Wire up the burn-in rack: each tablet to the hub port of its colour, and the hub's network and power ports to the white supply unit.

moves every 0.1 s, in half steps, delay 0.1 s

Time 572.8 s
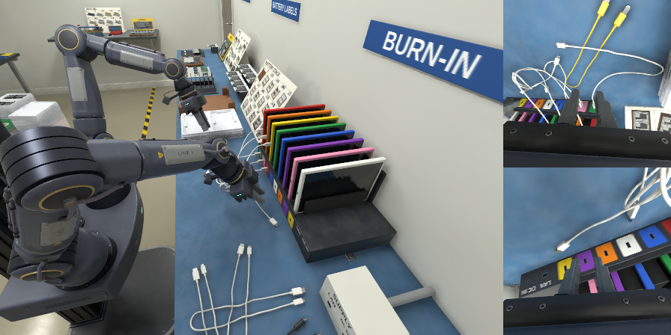C540 R510632373558581513502483598020e434550309 L459615445541589479512517598023e358544458

L491512470513522482500
L491512475509518485500
L493512478509516487500
L494508483507514488500
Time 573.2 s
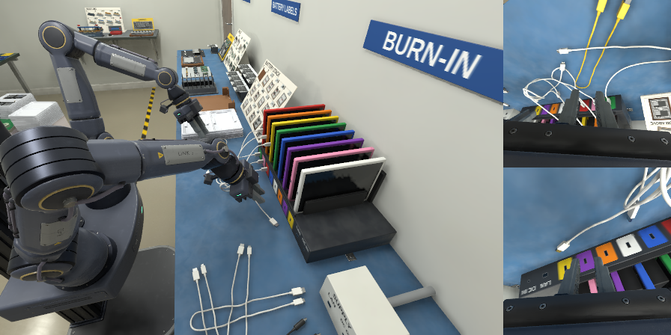C540 R510632373558581513502483598020e434550309 L457618438549585480529506596023e355539447

L494506487505510492500
L496502493501504494500
L495500496501502497500
hold
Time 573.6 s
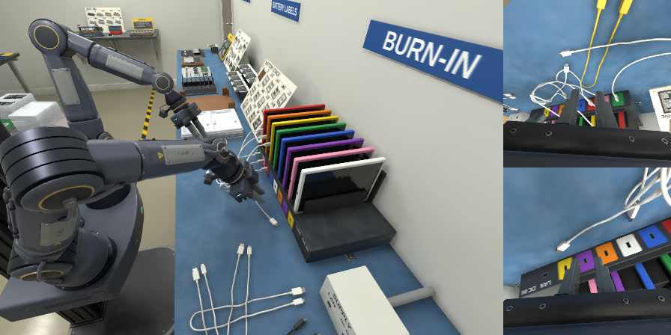C540 R510632373558581513502483598020e434550309 L457620436553582479536501593023e355537441

hold
hold
hold
R498500511496502500500
R496500527493506500500
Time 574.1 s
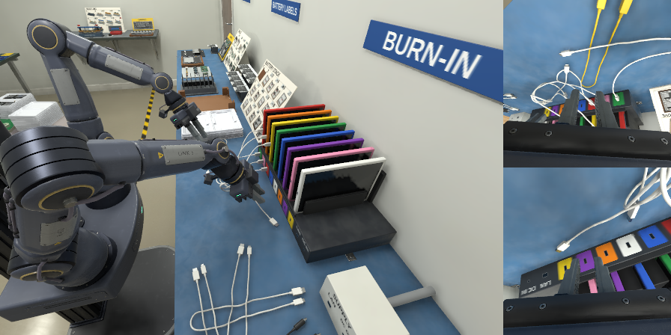C540 R510632373558581513502483598020e434550309 L456620435553582479536500593023e355537440

R495502548488508500500 L498500501
R492502562484508501500
R491502568484508501500
R490504566484508501500
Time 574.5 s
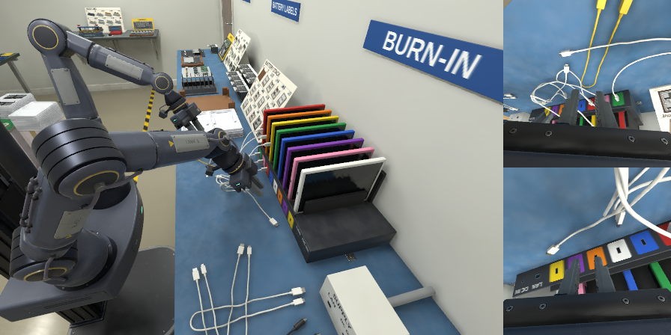C540 R509633382558582504507491599020e439552319 L457620436553582479536500593023e355537441

R490506551488506500500
R493508540493504500500
R493516526
R490526518
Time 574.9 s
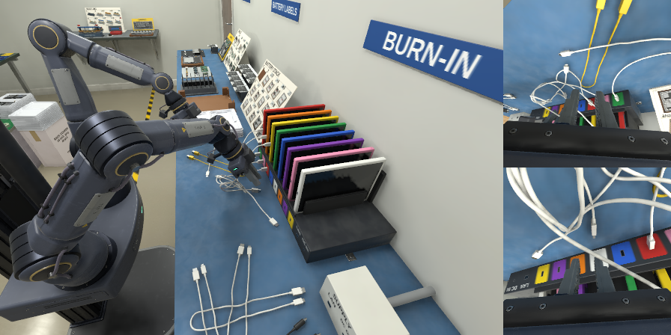C540 R508635394557582493512500599020e442556333 L457620436553582479536500593023e355537441

R491528508
R492524505
R494514502
hold
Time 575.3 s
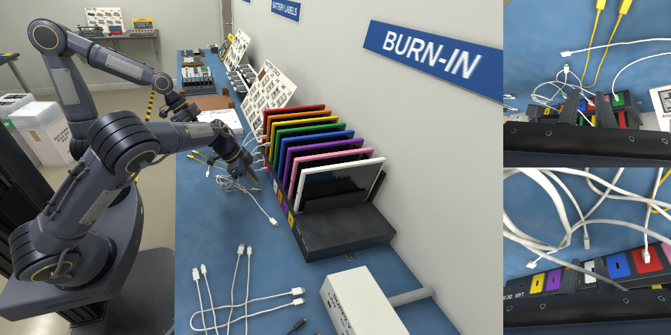C540 R506641397557582493512500599020e443558337 L457620436553582479536500593023e355537441

hold
hold
R499510498
R497522499
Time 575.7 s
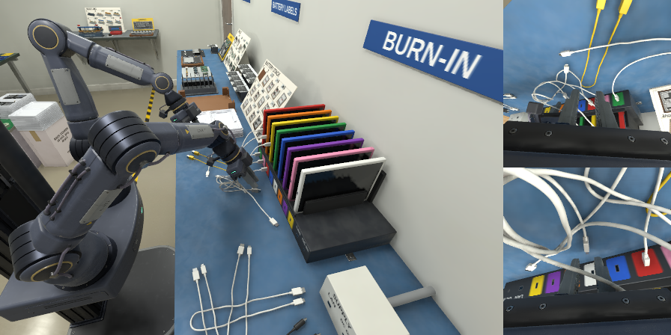C540 R506641397557582493512500599020e443558337 L456620436553582479536500593023e355537441

R497528499
R494528499
R496522498
R497516499
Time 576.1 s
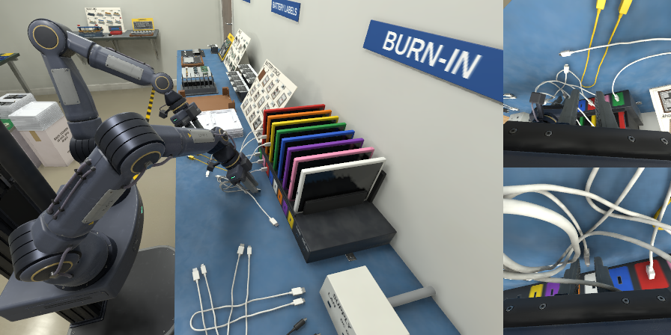C540 R506647397557582493512500599020e445560338 L457620436553582479536500593023e355537441

R497510499
R497506499
R499502498
hold
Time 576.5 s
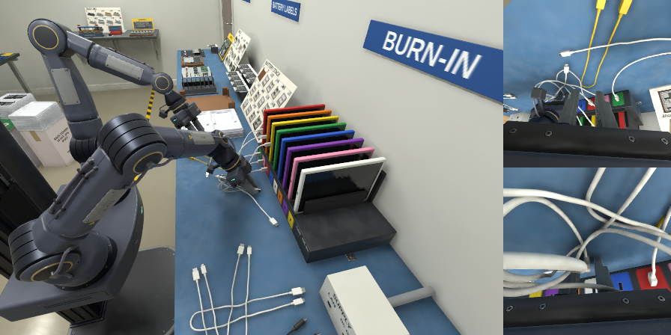C540 R505650397557582493512500599020e445561339 L457620436553582479536500593023e355537441

R499498498500502500493
R499498498
hold
hold
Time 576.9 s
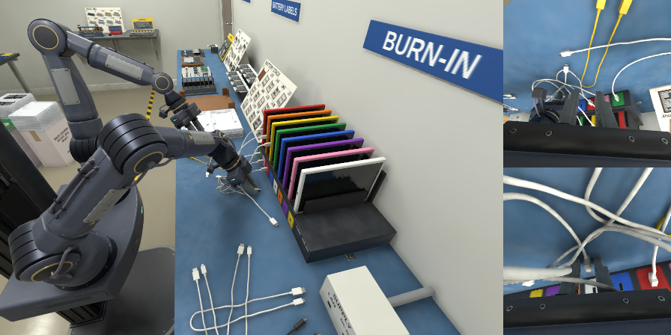C540 R506650397557582493513500599020e445561340 L457620436553582479536500593023e355537441

R499498498500500500493
R499498498500500500495
R499498498500500500497
hold
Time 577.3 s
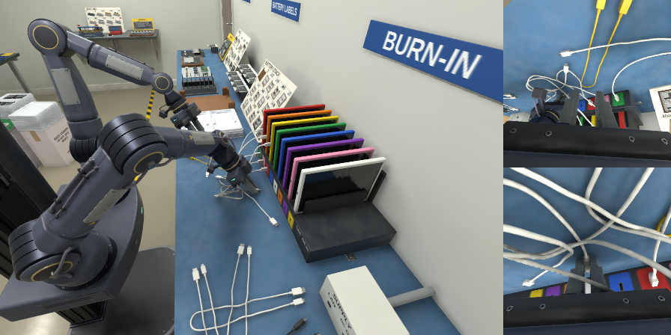C540 R506650397557582493513500599008e445561340 L457620436553582479536500593023e355537441

hold
R499498498502500499497
hold
hold
hold
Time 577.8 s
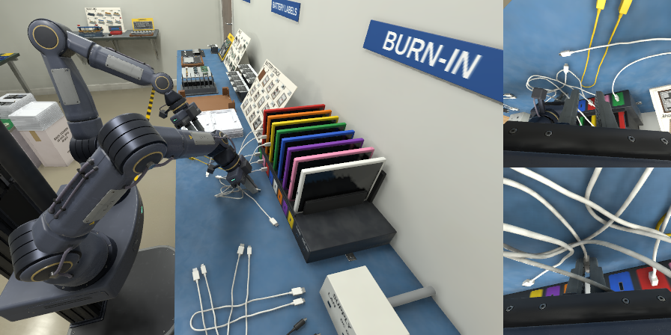C540 R506650397557582493513500599007e445561339 L457620436553582479536500593023e355537441

R499480498
R502462496
R507458493500496500500e499492479
R513466487500492500500
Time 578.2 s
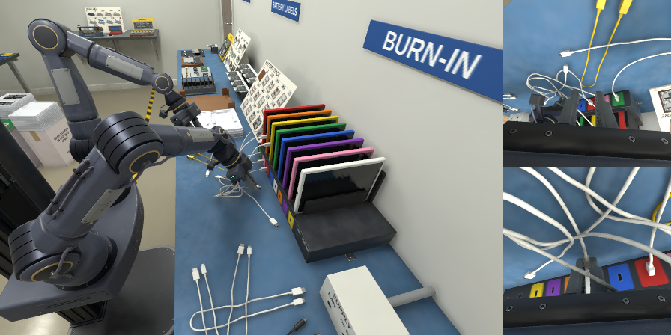C540 R506645397557582493512500599007e444560338 L456620436553582479536500593023e355537441

R523476466500482500500
R532484451500470500500
R538488445500466500500
R538494452500466500500
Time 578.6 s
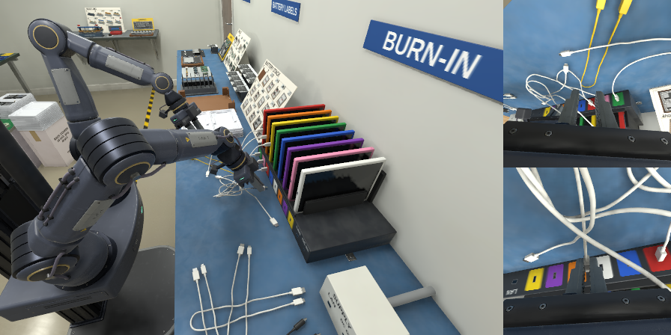C540 R512640389557582502496500600007e444557328 L457620436553582479536500593023e355537441

R532506468500474500500
R527516483500484500500
R520520494500490500500 L497498499
R514518496502494499500
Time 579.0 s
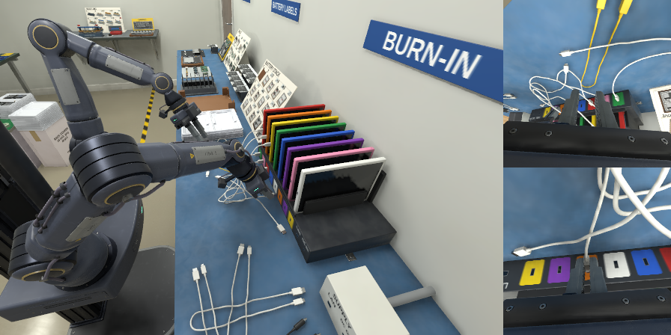C540 R519642383556582512479500598007e446558319 L457620436553582479536500593023e355537441

R506510498
hold
R499500498
hold
R499498498
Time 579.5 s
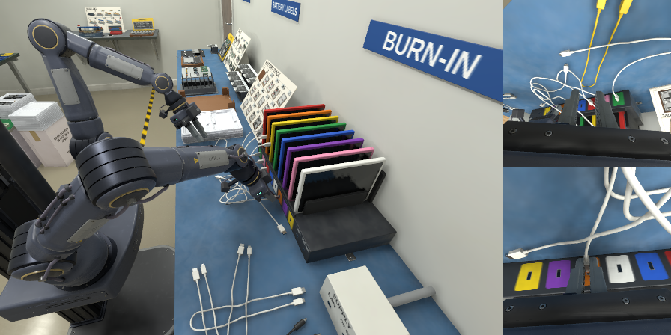C540 R520644383556582513477500597007e447560318 L457620435553582479536500593023e355537441

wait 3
R498498501
R497498502
R499498503
hold
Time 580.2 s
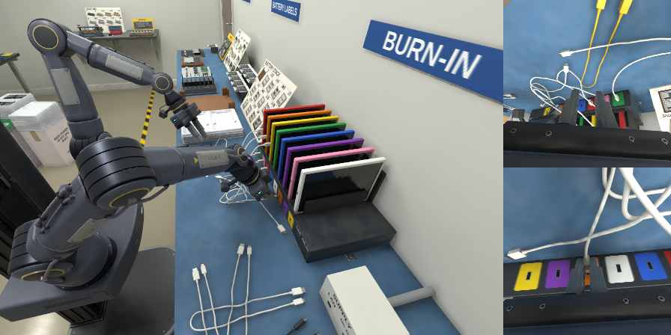C540 R520644383556582513477500597007e447560318 L457620435553582479536500593023e355537441

R500498500
R502498499
R503498501
R503498501
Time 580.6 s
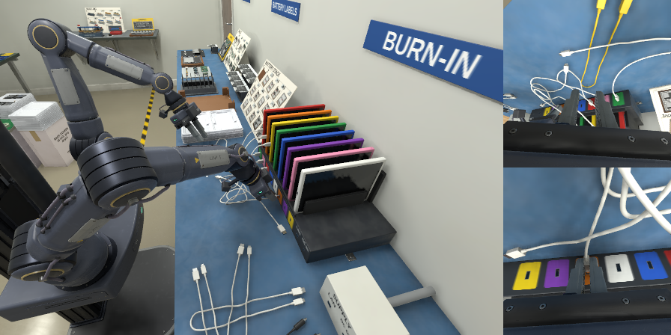C540 R521644384556582513477500597007e448560319 L457620435553582479536500593023e355537441

R503498501
R504498502
R504498502
R504498502
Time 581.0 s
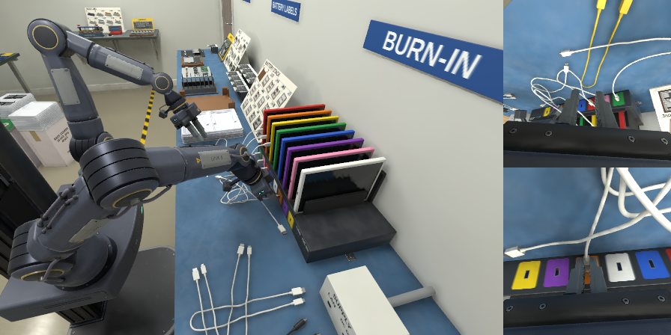C540 R522644384556582513478500597007e448561319 L456620435553582479536500593023e355537441

R507498503
R507498503
R508498505
R509498503
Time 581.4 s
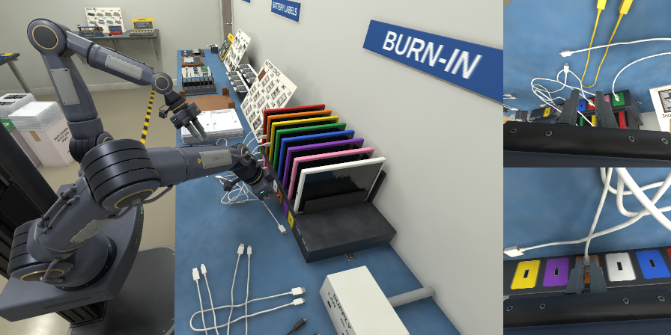C540 R522644384555582513478500597007e449561319 L456620435553582479536500593023e355537441

R510498505
R512498504
hold
hold
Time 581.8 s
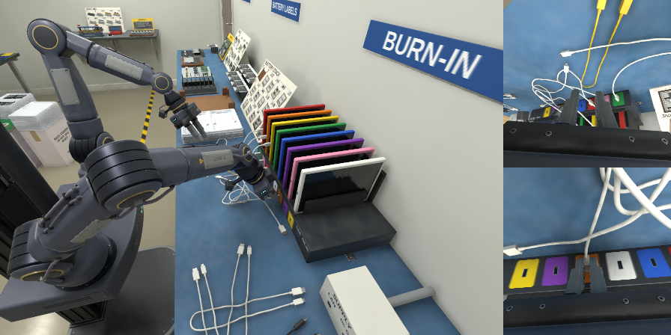C540 R523644384555582513478500598007e449562320 L456620435553582479536500593023e355537441

hold
R501498502
R498498501
R496498500
R493498500
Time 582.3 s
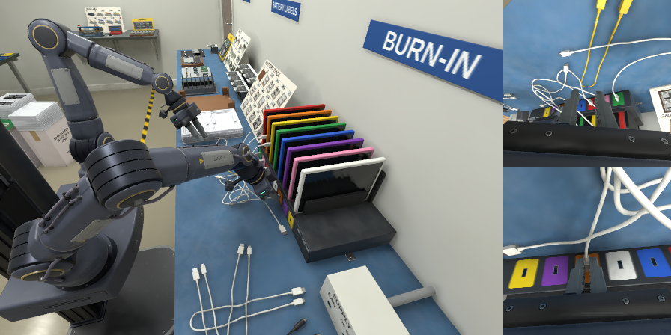C540 R524644384556582513478500597007e449562320 L457620436553582479536500593023e355537441

R493496500500498500500
hold
hold
hold
R496496500500500500512
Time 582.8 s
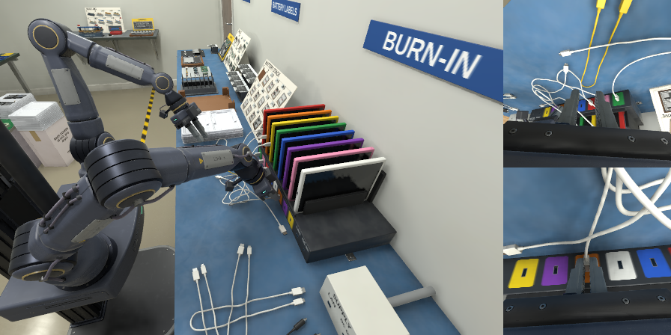C540 R524644384556582513477500597007e449562319 L457620435553582479536500593023e355537441

hold
hold
R496496500500498500500
hold
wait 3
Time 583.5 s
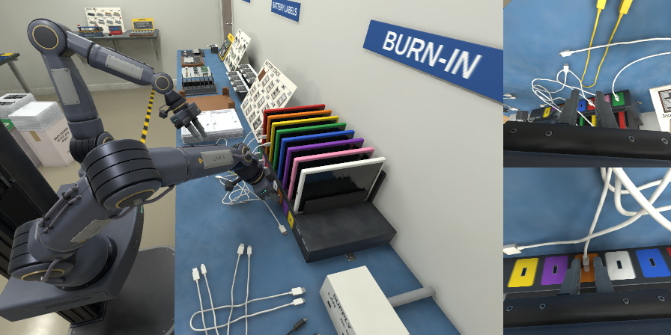C540 R523644384556582513476500597019e449562319 L457620435553582479536500593023e355537441

R496498498
R490482495
R481466493
R483464492
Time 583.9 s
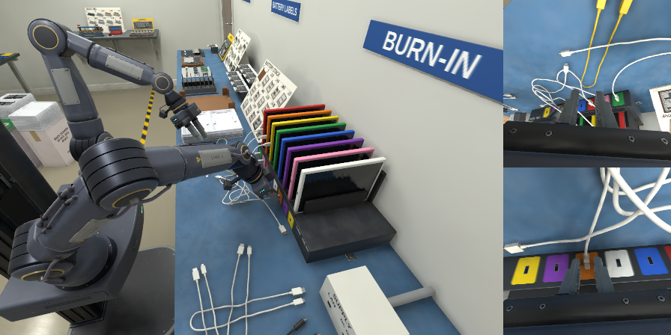C540 R521641383556582513476500597019e447559318 L457620435553582479536500593023e355537441

R490476485500500500493e491494482
R507490460
R521500437
R526504426
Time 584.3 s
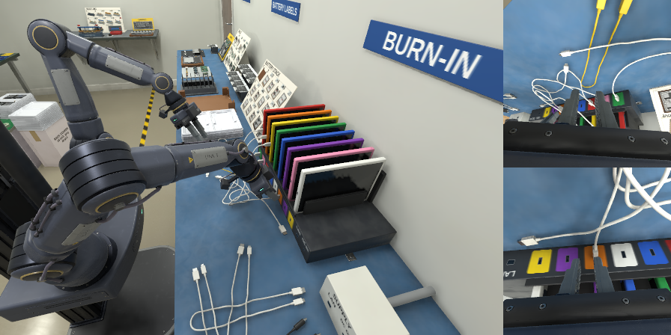C540 R522638378556582513476500597019e445558314 L457620436553582479536500593023e355537440

R522512431
R515526450500500500496
R511538469
R506538487500500500497
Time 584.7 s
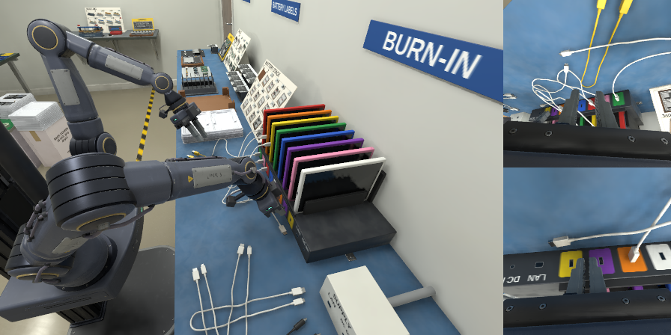C540 R526642365556582514476500597006e444559307 L457620435553582479536500593023e355537440

R502532496
R498524501
R498516501
hold
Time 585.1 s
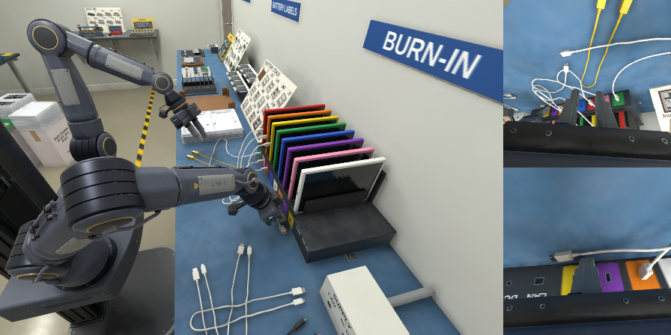C540 R527649364556582514476500597000e447561308 L457620435553582479536500593023e355537440

R497500499
hold
hold
R494498499
R489500498e498498494
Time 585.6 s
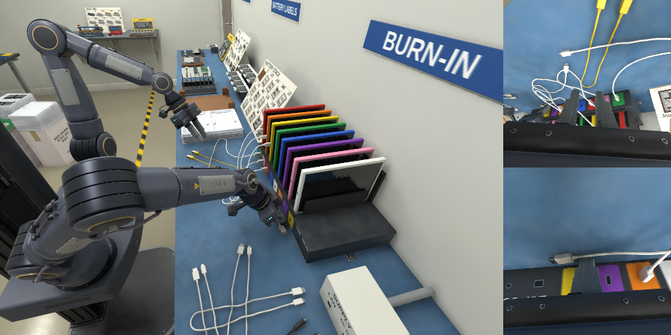C540 R527649364556582514476500597000e447561308 L457620435553582479536500593023e355537440

R478500495
R471498492
R464498492
R459500491
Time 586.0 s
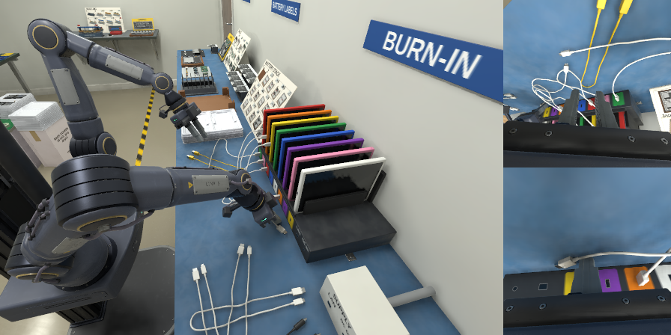C540 R521649363556582514476500597000e444558307 L457620435553582479536500593023e355537441

R456500490
R453500490
R454498491
R459498491
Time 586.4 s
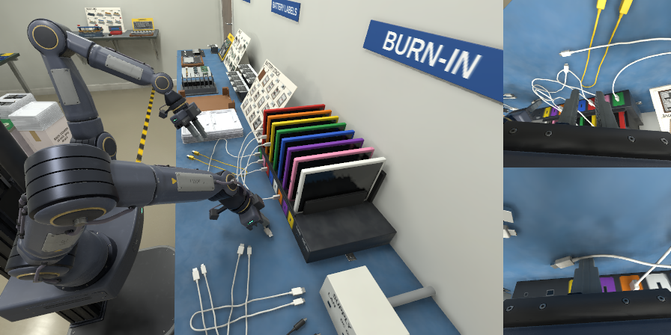C540 R513649361556582514476500597000e440555306 L456620435553582479536500593023e355537441

R464500492
R470500493
R476498496
R483498496500500500507
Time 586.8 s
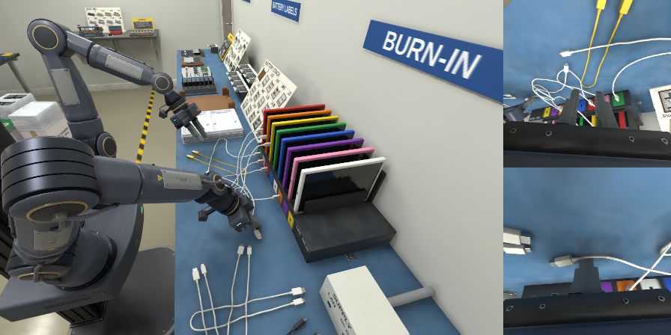C540 R506650360556582514476500597000e435551305 L457620435553582479536500593023e355537441

R492494498499500503500
R496486500497500507513
R497476499497500509500
R497470495497500514520
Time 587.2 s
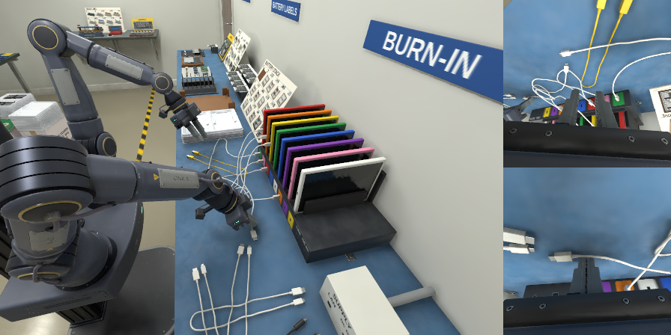C540 R504648360553584512476501597008e434551304 L457620435553582479536500593023e355537441

R497468495496500517500
R496468498495500515504
R496474498498500511500
R496482498498500508500
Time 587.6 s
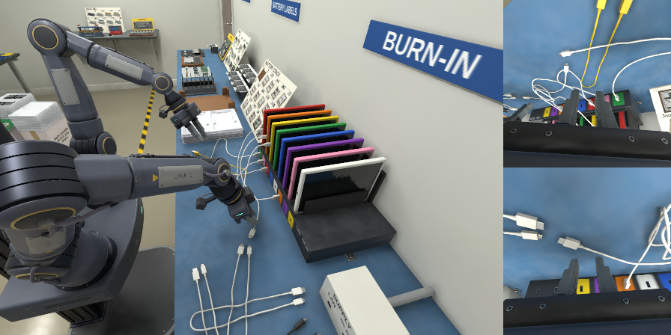C540 R504641359544589510476501597024e433551302 L457620435553582479536500593023e355537441

R499490498
R498496501
hold
hold
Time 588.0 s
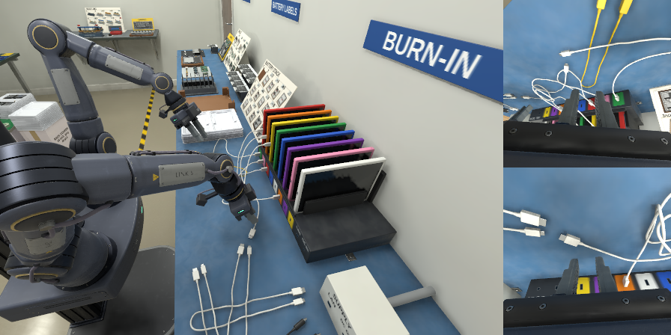C540 R503640359541591510476500597024e433551301 L457620435553582479536500593023e355537441

R499498498
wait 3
R499498498501502502500 L498498497
R499498498501506502500 L500498496
R497498499498510501500 L501498494
R497498499498512501500 L500498493498498501500
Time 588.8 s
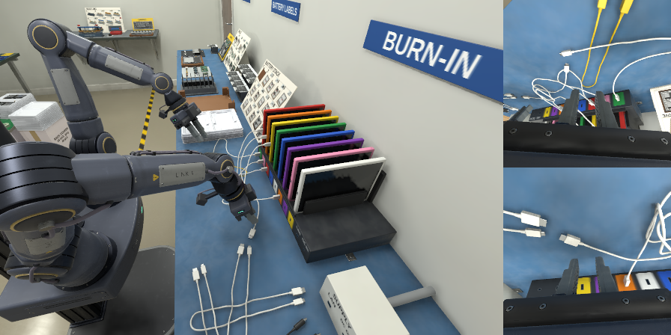C540 R504639359541591509478500598024e433551301 L457620435553582479536500593023e355537441

R497500499499514503500 L500498493498496501500
R498500497500516504500 L502498489
R498498497500518504500 L504498488497498499500
R498498497499520503500e509504506 L503496486497496499500
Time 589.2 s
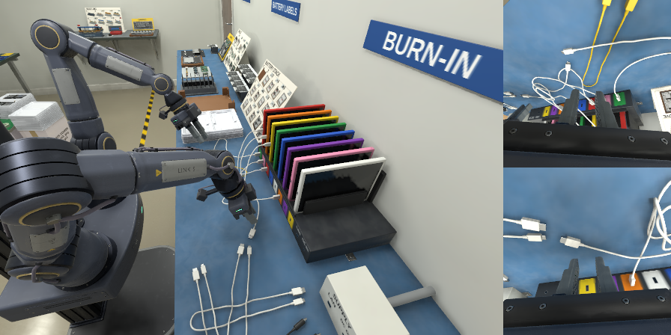C540 R503640358539592504489500599024e434551303 L458620433553582480535501594023e355538444

R497498495499522503500 L503496486498496501500e503508524
R497500492500524504500 L505498485498496501500
R497500495500526504500 L506498484498496501500
R498500497500528507500 L506498484498496501500
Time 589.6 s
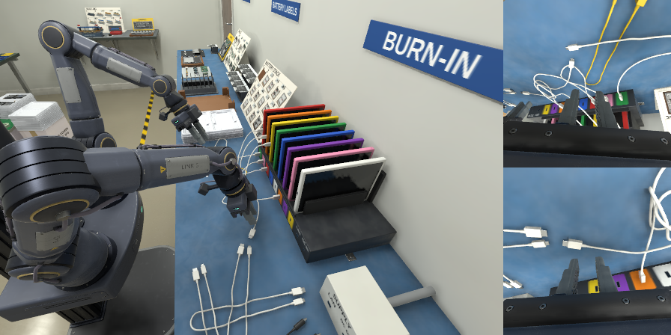C540 R503639357537593498505500600024e435551305 L459620430553582480532503595023e356540450

R498498497500530507500 L505498482497496499500
R498500494502532506500 L506498480497494499500
R496500493503532505500 L508498478498494501500
R497500492502532506500 L509496477498494501500
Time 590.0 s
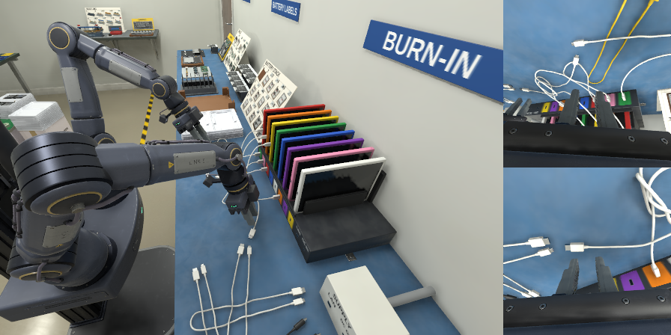C540 R503640357531595491527500596024e437552309 L461620427554582480528505596023e358542454

R497500495502534506500 L509498477497494499500
R497498495503534505500 L508498478497496499500
R496500493504534507500 L506496477497496499500
R496500493504536507500 L508496478498494501500
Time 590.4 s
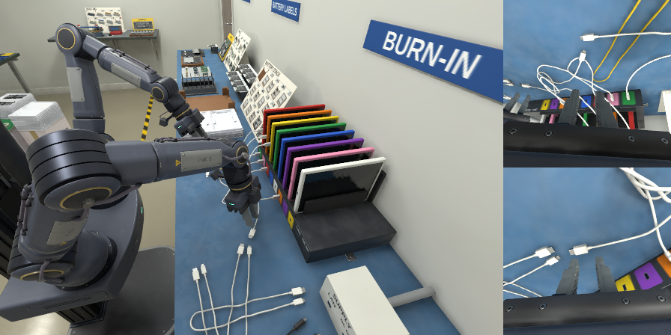C540 R503640356524596486550500586024e439553311 L463619422554582481524506597023e362543457

R496500493505536504500 L508496478498494501500
R497500492505538504500 L509496477496494500500
R497498492506536506500 L509496477496494500500
R498498494506536506500 L509496477497494499500
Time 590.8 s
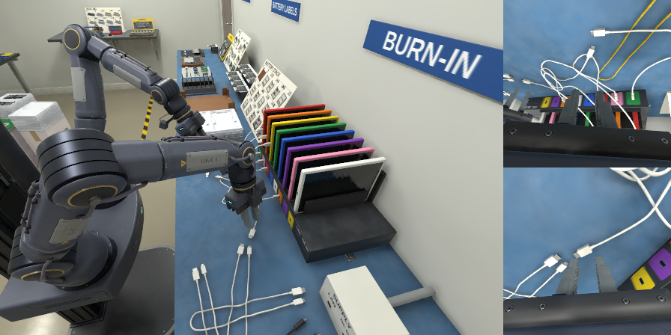C540 R502640354516597484572500569024e440554313 L465619417554582482520509598023e366544458

R497498492505536504500 L508496478497494499500
R497500495507536503500e508508497 L508496478497494499500
R498500494507536503500 L508498478498494501500
R498500494507536503500 L509498477498494501500
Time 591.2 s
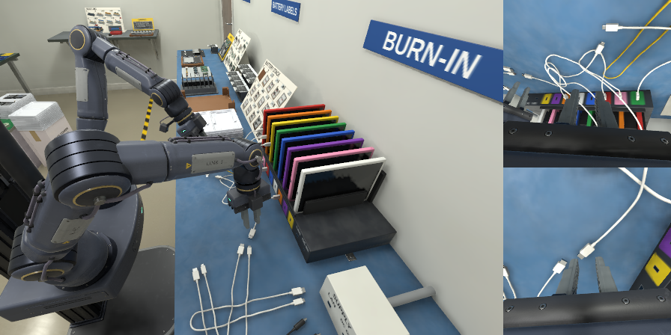C540 R502640353507599485590500544024e442555313 L468618412555581483515511598023e371545458

R500500496507534503500 L509498480496494500500
R497500495507532503500 L507496481496494500500
R496500493506532501500 L507496481497496499500
R496498493507532500500 L509496480497496499500
